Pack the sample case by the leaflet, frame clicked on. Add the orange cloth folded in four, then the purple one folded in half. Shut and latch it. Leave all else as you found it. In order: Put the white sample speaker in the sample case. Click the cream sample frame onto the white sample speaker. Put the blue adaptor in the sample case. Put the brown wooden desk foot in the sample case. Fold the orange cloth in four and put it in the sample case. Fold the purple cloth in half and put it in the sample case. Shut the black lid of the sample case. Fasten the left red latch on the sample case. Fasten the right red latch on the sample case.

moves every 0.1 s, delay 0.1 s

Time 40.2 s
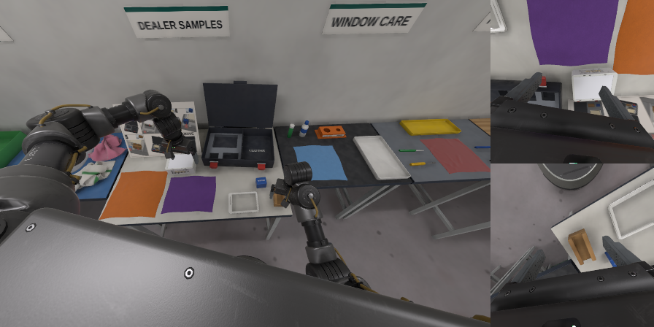C554 R550672327500600500403500523110e564640254 L436656370500600500403500523110e393574331 E513554

hold
R500499501
R501496505502499499500
R503491512506499497500
R505484519510498495500
R505478526513496494500
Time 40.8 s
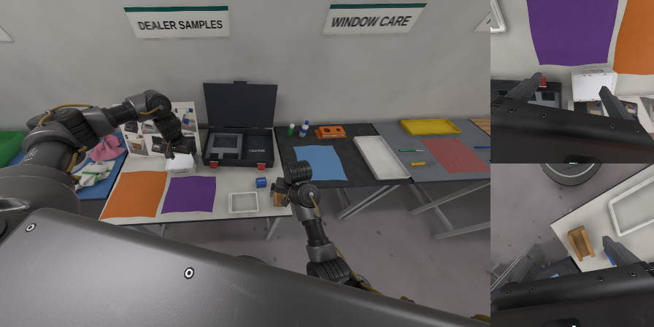C554 R550669331503600506402502522110e567639256 L436656370500600500403500523110e393574331 E513554

R505471532517495492500
R503464536520494491500
R500458537523492491500
R496454536524490491500
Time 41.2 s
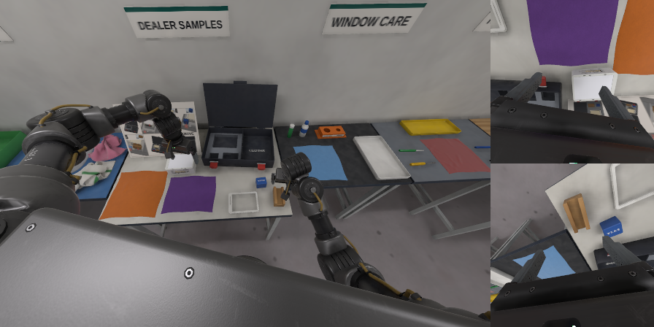C554 R552656345514594532402509515110e579635265 L436656370500600500403500523110e393574331 E513554

R492452532525488492500
R489452525525485492500
R485455517525482493500
R484461508522480494500e547467522
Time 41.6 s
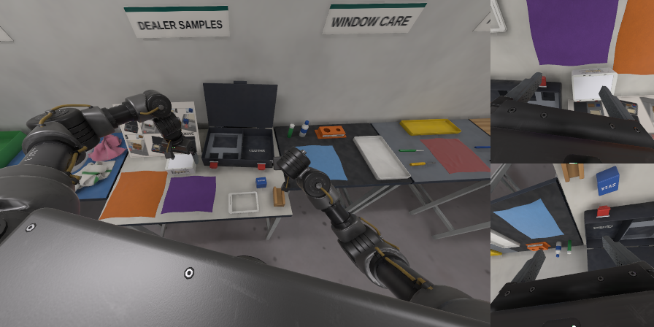C554 R548635357515573567402520501110e597625277 L436656370500600500403500523110e393574331 E513554

R486471498518479494500e547463519
R492482490514476492500
R507490490509473486500e556448511
R526496493504472480500e555447501
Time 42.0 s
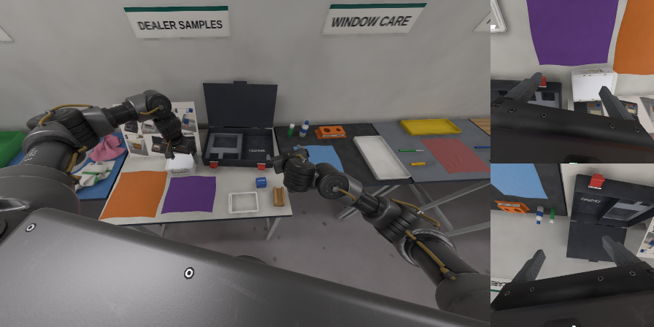C554 R544624356497553585409534476110e620604285 L436656370500600500403500523110e393574331 E513554

R541503491499474478500e555444493
R555509484494477477500e553438486
R565512476489481478500e549437479
R574512468485486479500e544438472
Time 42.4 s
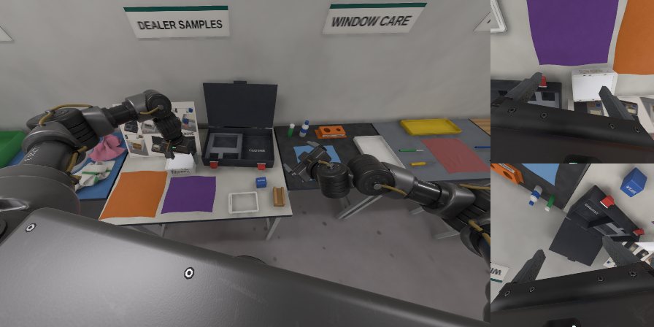C554 R563626350485559580439558446110e642579279 L436656370500600500403500523110e393574331 E513554

R579511459482490481500e537440466
R581509451479494484500e533447460
R579507443477499487500e527455458
R573504437477502490500e522463455
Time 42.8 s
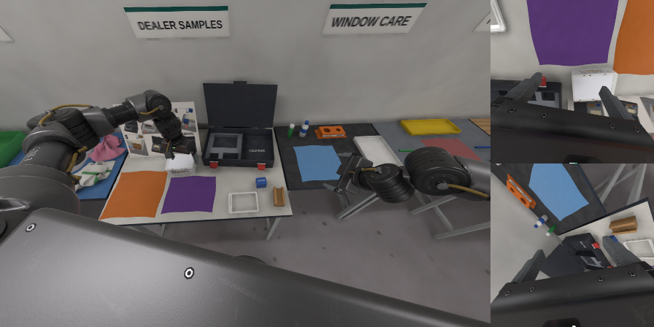C554 R596630332493580559462553424110e657557262 L436656370500600500403500523110e393574331 E513554

R565501434478504493500e518470453
R555500432479506495500e513478454
R543499434480508498500e509485459
R533499438481508500500e506489463
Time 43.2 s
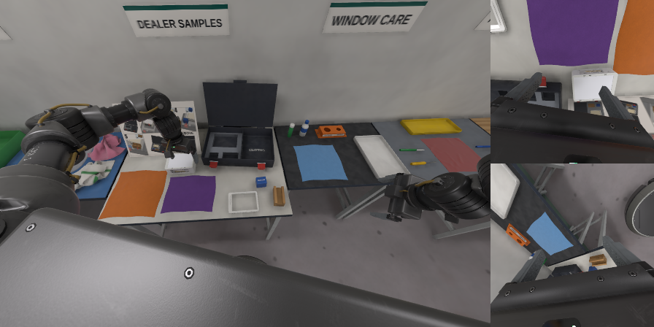C554 R621630303504595532460531414110e663547241 L436655370500600500403500523110e393573332 E513554

R524500442483507501500e504494466
R516499449485507502500e503498471 L500500500
R510499457488506503500e500500476
R506499466490505503500
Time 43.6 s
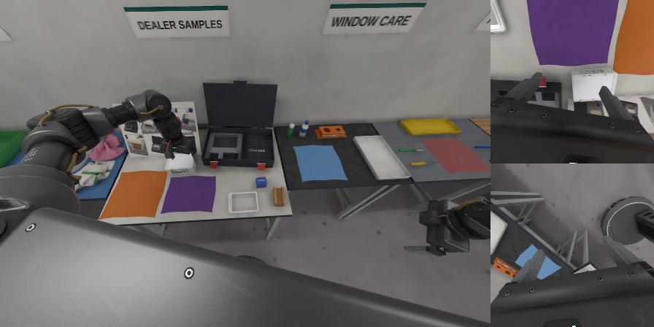C554 R630630280503599510450510414110e665546227 L436656370500600500403500523110e393574332 E513554

R503500474493504502500
R501500483495502501500
R500500492497501501500
R500499498
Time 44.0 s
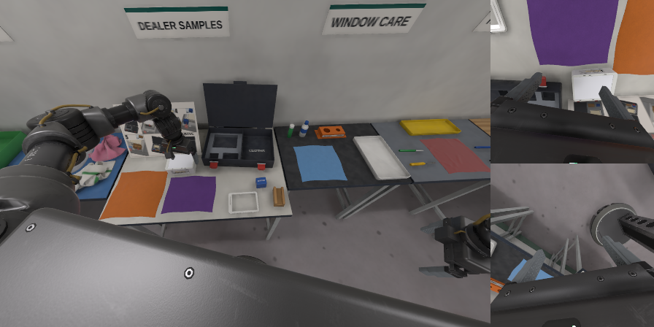C554 R631630270500600500445501416110e665547223 L436656370500600500403500523110e393574332 E513554

hold
hold
L506491496500509500500e500491503
L513482492500519500500e501482506
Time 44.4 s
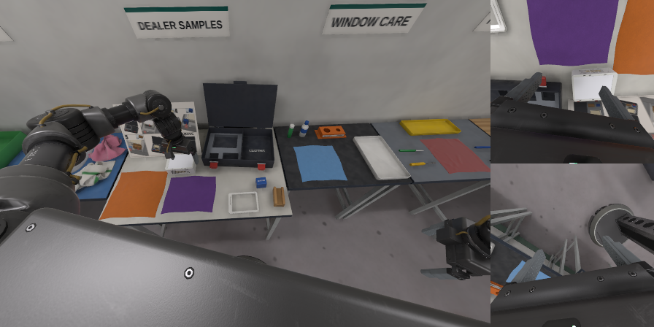C554 R632630270500600500445500416110e665547222 L436656370500600500403500524110e393572332 E513554

L519474488500527500500e503475508
L524468485500532500500e506470510
L526465484500536500500e510465512
L526465484500537500500e513459513
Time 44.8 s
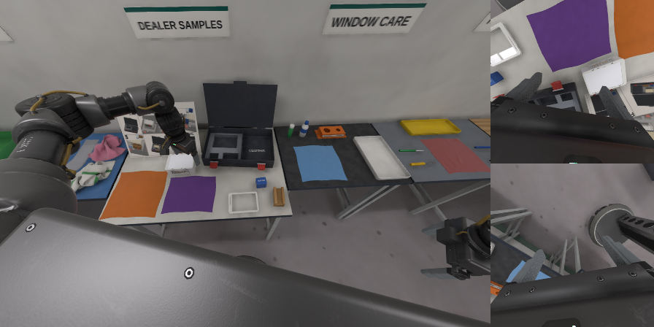C554 R632630270500600500445500416110e665547222 L445644364500600501421500562110e395560336 E513554

R500500500e500501500 L526464484499537500500e515456511
Re500496499 L526464484499537500500e519454509
L526465485499537500500e519451507
L525467485500535500500e521451504
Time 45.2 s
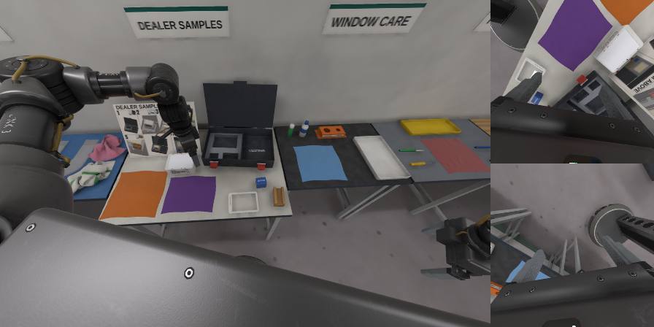C554 R632630270500600500445500416110e665546223 L456628358500600500466500594110e402540340 E513554

L520472487500529500500e520457501
L515479490499522500500e517464499
L508489495499511500500e510479499
hold
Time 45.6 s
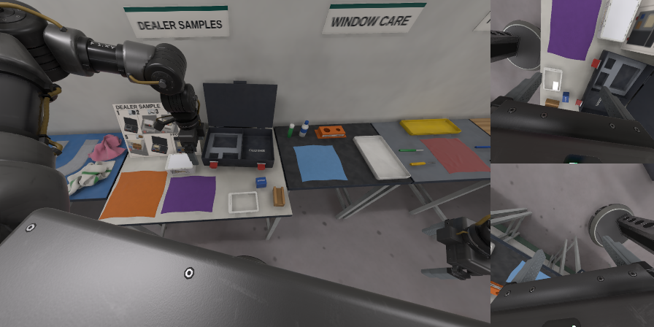C554 R631630270500600500445500416110e664546223 L463618353500600500505500600110e408525340 E513554

L499500500500500500500
hold
L500500500
R500504499e500505500 L501503500e500504500
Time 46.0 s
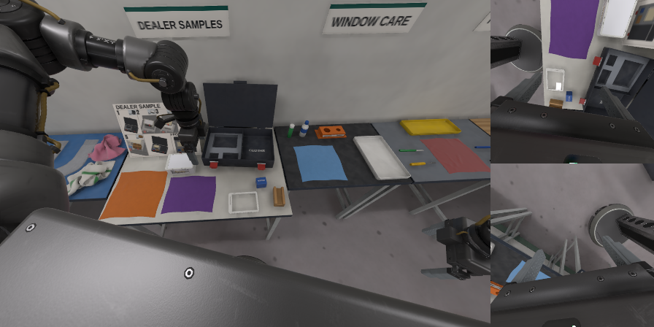C554 R632630270500600500445500416110e665546222 L464617352500600500505500600110e409525340 E513554

R500511500e500511500 L501510500e500511500
R500517500e500518500 L500518500e500518500
R500522501e500522500 L500523501e500523501
R500526500e500523500 L500526501e500525501
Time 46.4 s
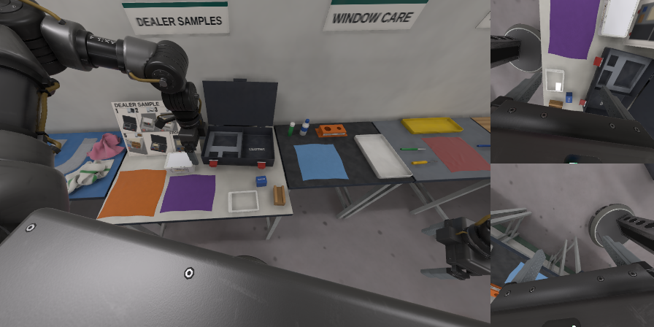C554 R631630270500600500445500416110e665548223 L464618353500600500505500600110e409527340 E513554

R500526500e500523500 L500525500e500524501
R500522500e500521500 L500522499e500521500
R500521499e500521500 L500522499e500522500
R500522500e500522500 L500522499e499522500
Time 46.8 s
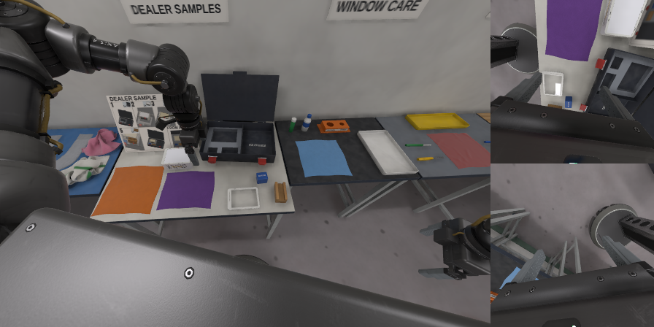C554 R632632270500600500445500416110e665548223 L464619353500600500505500600110e409527340 E513554

R500521500e500522500 L499521500e499521500
R500518500e500520500 L499518500e499519500
R500516499e500517499 L500517500e500517500
R500518500e500517500 L500518500e500518500
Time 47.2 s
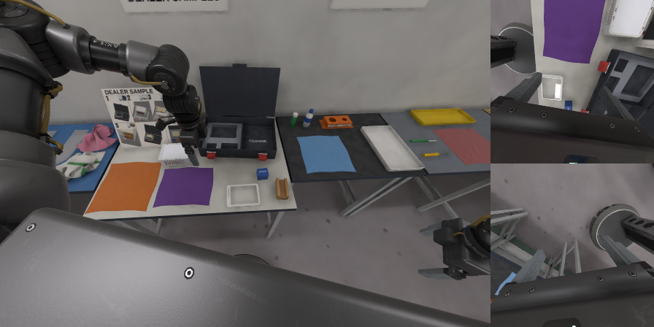C554 R632632270500600500445500416110e665548223 L463620353500600500505500600110e409528340 E513554

R500517500e500518500 L500517500e500517499
R500513500e500519499 L500513500e499515498
R499506500 L500506500
hold
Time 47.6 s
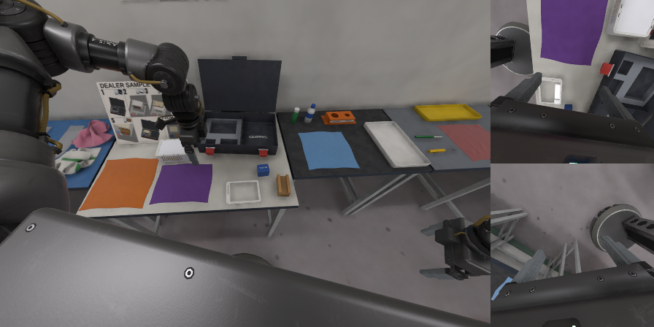C554 R632630270500600500445500416110e665547222 L464617353500600500505500600110e409525340 E513554

hold
hold
hold
hold
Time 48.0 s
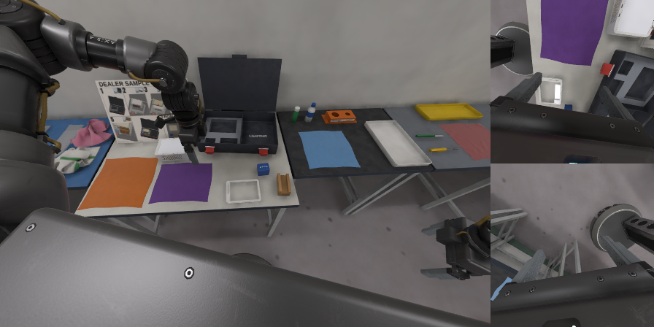C554 R631630270500600500445500416110e665547223 L464617353500600500505500600110e409525340 E513554

B500500503
B500500509
R500500500 B500500516
B500500522
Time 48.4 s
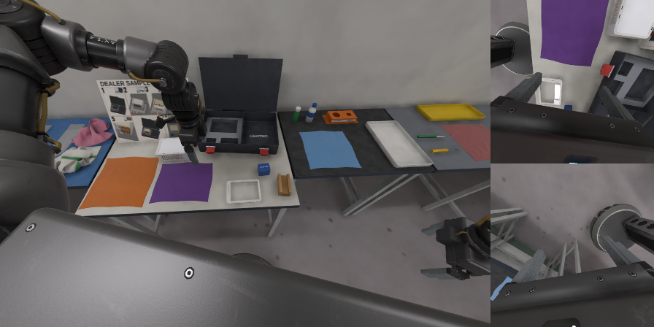C554 R631630270500600500445500416110e664547224 L463617353500600500505500600110e408525339 E513554

B500500529
R499500501 L499500500 B500500536
B500500542
B500500548
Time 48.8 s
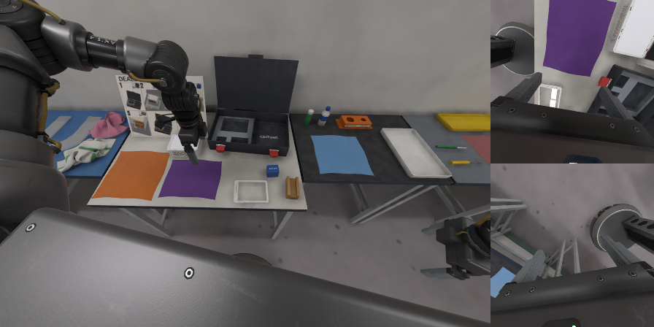C554 R631630270500600500445500416110e664547226 L463617353500600500505500600110e407525338 E513554

B500500552
L499500499 B500500558
B500500563
L499500500 B500500567
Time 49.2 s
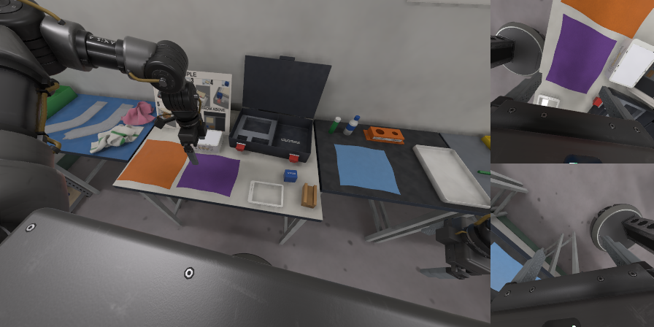C554 R631630270500600500445500416110e664547227 L463617352500600500505500600110e406525337 E513554

B500500572
R499499501 B500500575
B500500579
B500500580
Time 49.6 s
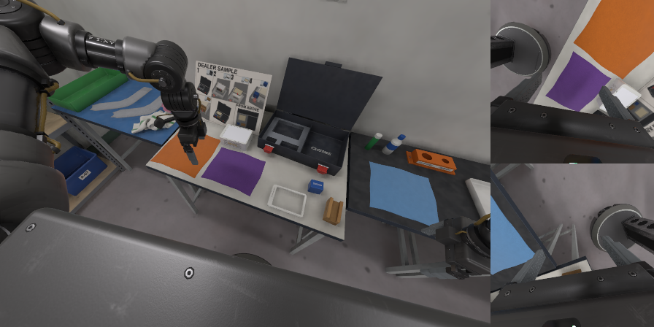C554 R631630270500600500445500416110e664546228 L463617353500600500505500600110e405525337 E513554

L499500499 B500500583
R500500500 B500500584
B500500585
B500500586
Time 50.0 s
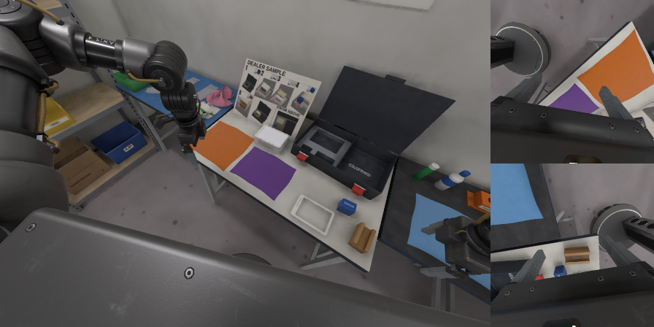C554 R631630270500600500445500416110e664546228 L463618352500600500505500600110e405525336 E513554

B500500586
B500500585
B500500584
B500500581
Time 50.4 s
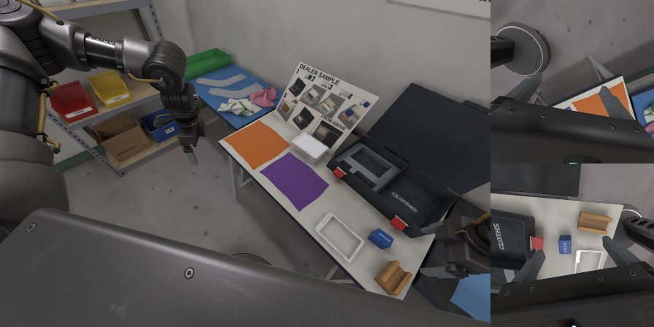C554 R631630270500600500445500416110e664546228 L463618352500600500505500600110e405525336 E513554

B500500578
B500500577
B500500574
R500500499 L500500500 B500500570
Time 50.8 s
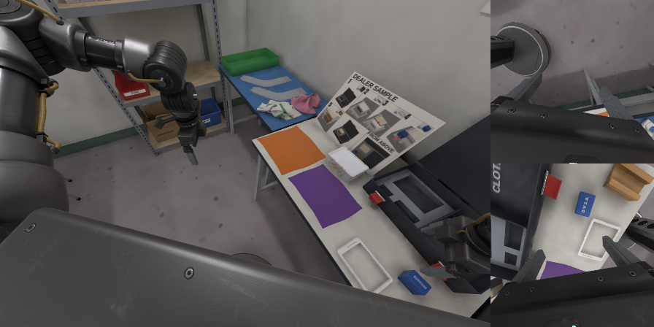C554 R631630270500600500445500416110e665546228 L463618352500600500505500600110e405525337 E513554

B500500566
B500500560
B500500555
B500500550
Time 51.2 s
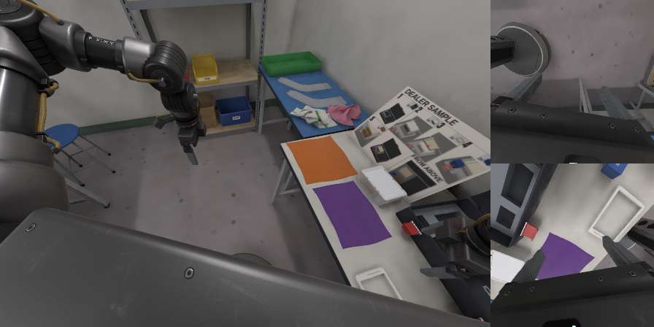C554 R631630270500600500445500416110e665546226 L463618352500600500505500600110e406525338 E513554

L501500500 B500500544
R500500499 B500500538
B500500531
B500500526
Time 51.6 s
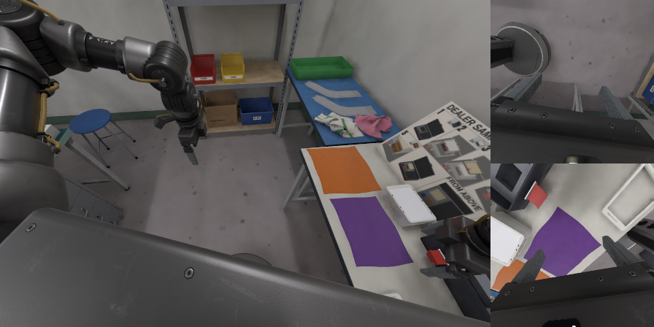C554 R631630270500600500445500416110e665547225 L463618353500600500505500600110e407525339 E513554

L501499500 B500500519
R501500499 B500500512
L501500500
B504500501
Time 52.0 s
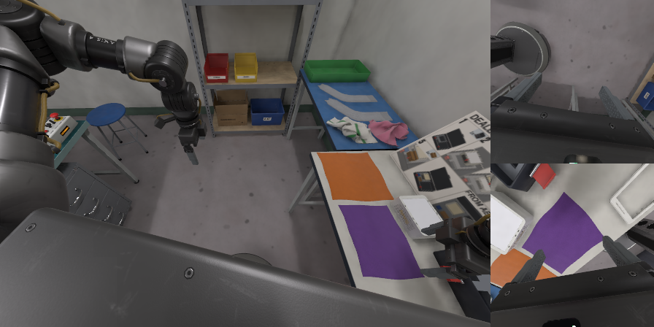C554 R632630270500600500445500416110e665547223 L463618353500600500505500600110e409525340 E513554

B512500499
B523500499
B532500499
L501502504 B541500499
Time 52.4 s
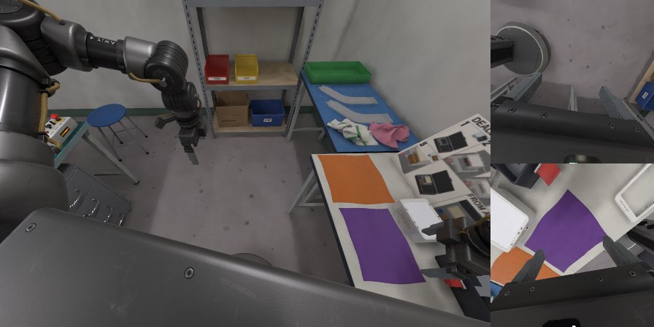C554 R632630270500600500445500416110e665547226 L464617353500600501505499600110e409525343 E513554

B548500499
B555500499
B561500499
B564500499
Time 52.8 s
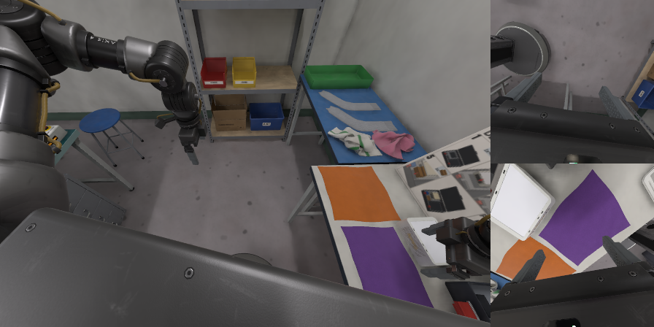C554 R632630270500600500445500416110e666547226 L464617353500600501505499600110e410525344 E513554

B568500499
B569500499
B569500499
B568500499
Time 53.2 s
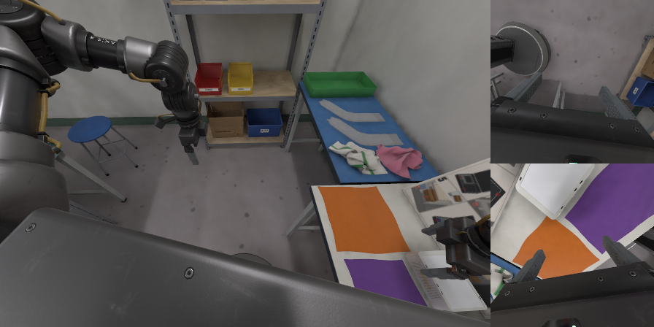C554 R632630270500600500445500416110e665547226 L464618353500600500505500600110e410525343 E513554

B566500499
B560500499
B555500499
B549500499
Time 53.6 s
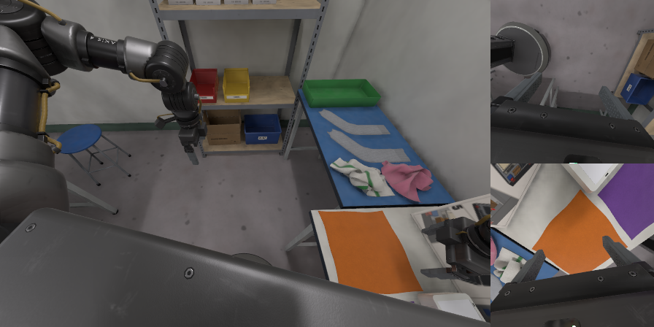C554 R632630270500600500445500416110e665547225 L464618352500600500505500600110e409525342 E513554

B541500499
B532500499
B523500500
B514500500
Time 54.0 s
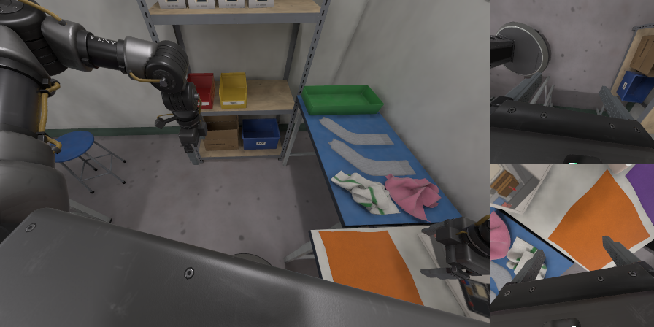C554 R631630269500600500445499416110e665547223 L464618352500600500505500600110e409525340 E513554

B504500499
B500500493
B499500484
B500500473
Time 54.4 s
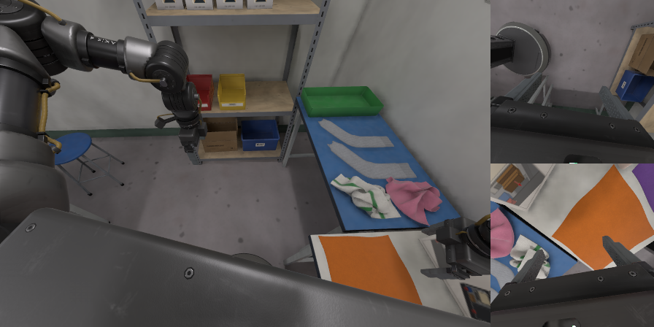C554 R632630270500600500445500416110e665547222 L464618353500600500505500600110e410525341 E513554

R501501500 L502500501 B500500463
B500500454
R501500499 L501500500500501500500 B500500445
B500500439
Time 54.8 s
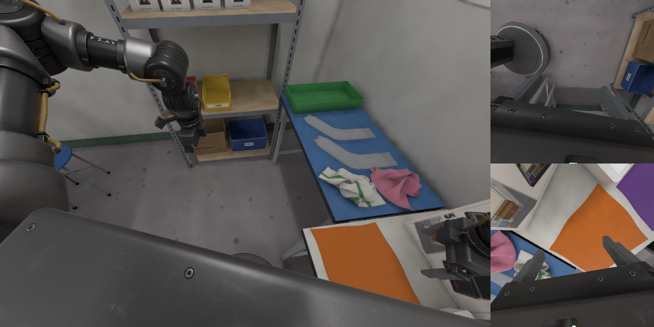C554 R632630269500600500445500416110e665547218 L464618353500600500505500600110e412525341 E513554

R500499498 B500500432
R500500499 L501500500 B500500427
B500500422
B500500420
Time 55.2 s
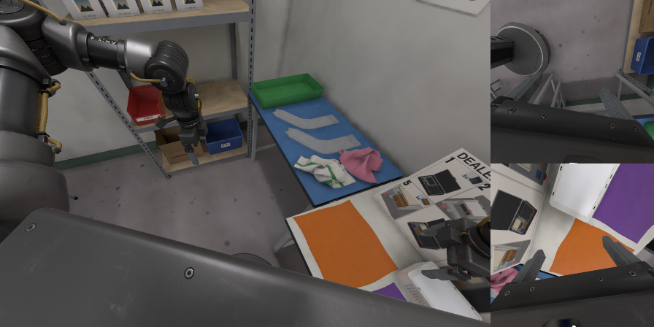C554 R632630269500600500445500416110e665547217 L464618353500600500506500600110e413525343 E513554

B500500419
B500500419
B500500420
B500500422
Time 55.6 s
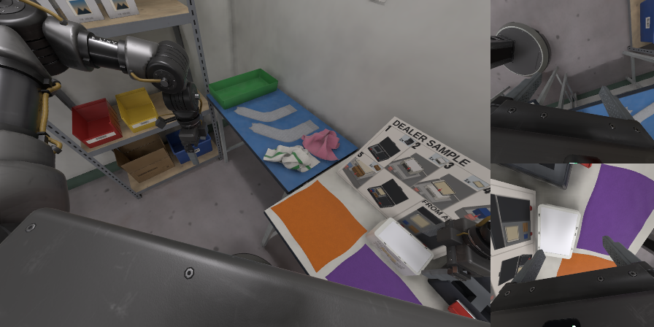C554 R632630269500600500445500416110e664547217 L464618353500600500506500600110e413525343 E513554

B500500425
B500500430
B500500437
B500500444
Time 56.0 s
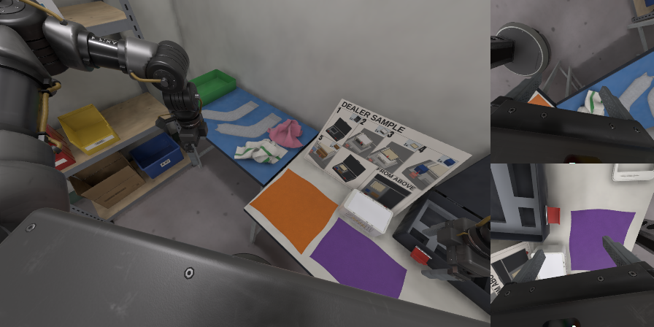C554 R632630269500600500445500416110e664547218 L464618353500600500506500600110e412525342 E513554

B500500451
R499499501 B500500460
L499500500 B500500470
L498500500 B500500480
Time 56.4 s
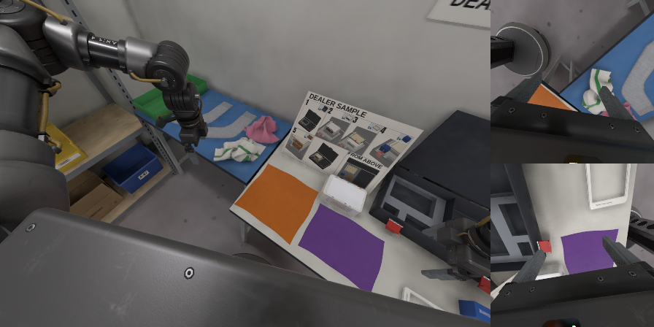C554 R632630269500600500445500416110e664547221 L464618353500600500506500600110e410525341 E513554

R499500501 B500500489
L498500499
hold
hold
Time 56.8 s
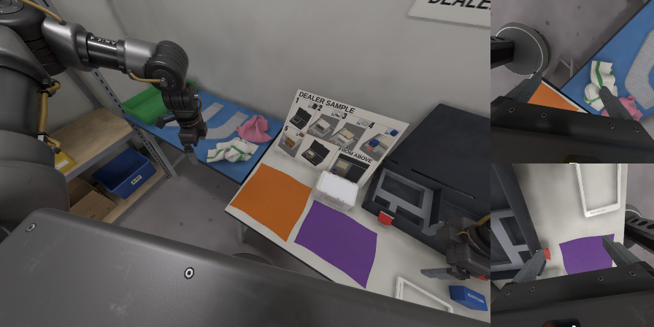C554 R632630270500600500445500416110e665547222 L464618353500600500506500600110e409525340 E513554

hold
hold
E490498
E464493
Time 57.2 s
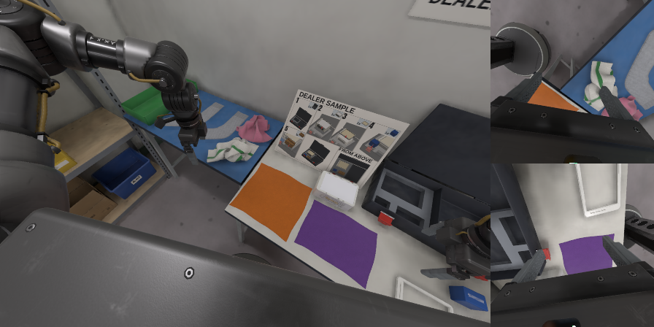C554 R631630271500600500446500416110e665547224 L463618352500600500505500600110e408525339 E512554

E432486
E408481
E401479
E416482
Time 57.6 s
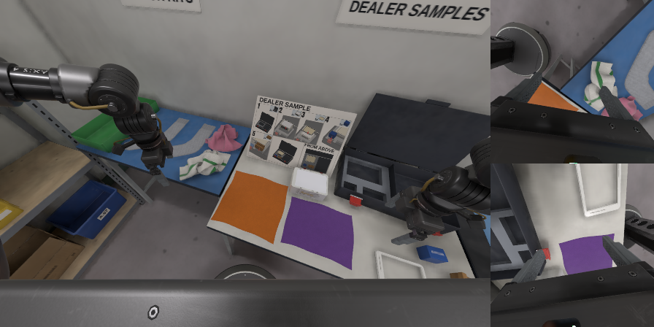C550 R613631309500600500476500403110e660548275 L427619331500600500472500596110e379526301 E493550

E447489
hold
hold
hold
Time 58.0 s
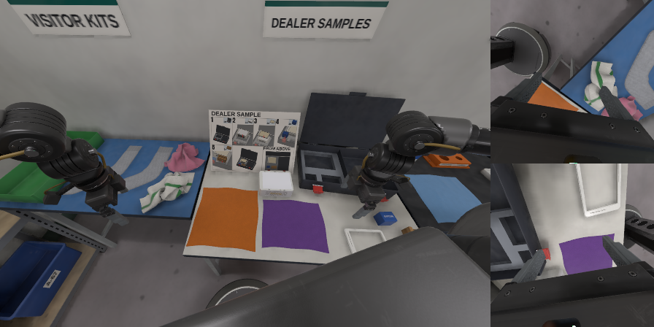C548 R598632326500600500494500400110e650548302 L411619315500600500456500590110e369527276 E483548

hold
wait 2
R488502508
R474505516
R461508525
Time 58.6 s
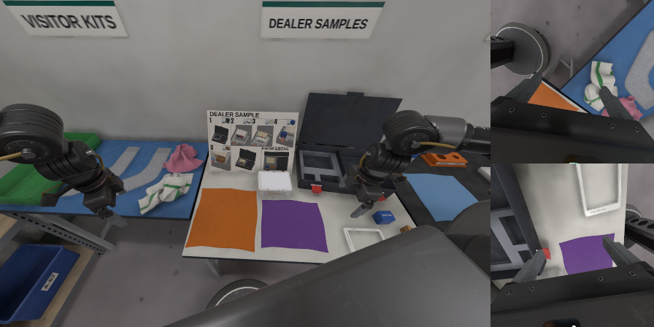C548 R594633329500600500494500400110e645547310 L410619315500600500455500589110e369527276 E483548

R454509530
R452509531500499500500
R453509530e453496543
R453509530e453496538
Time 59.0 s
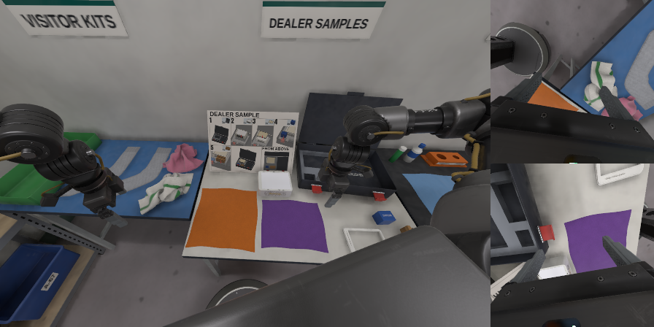C548 R575637341501600499495499400110e626544330 L410619314500600500455500589110e370527276 E483548

R452509531e451500534
R450510532e451504530
R452510530501499501500e452505524
R456511528
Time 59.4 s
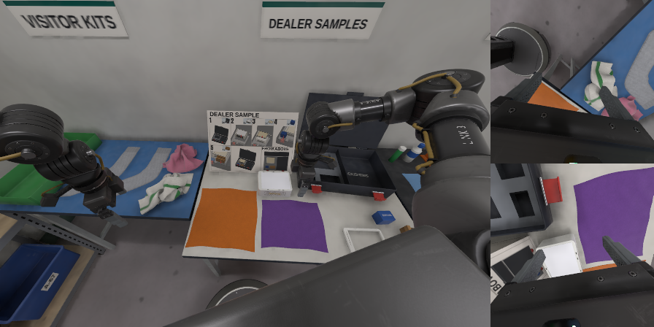C548 R554641355500600499495499400110e604545344 L410619314500600500455500589110e369527276 E483548

R462514525
R475516517
R487517509
R495511503
